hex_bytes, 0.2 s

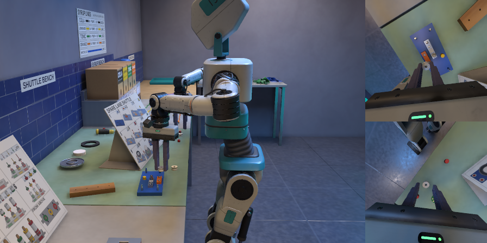R -16 515 1912, 0 100 0, -88 0 -47, 44. L -85 498 1267, 0 100 1, -94 0 34, 25. Base. Camera 565, 0 24 97, 100 1 0

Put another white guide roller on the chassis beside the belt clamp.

800800800800800800A7EA06783800800803659FFD800800800
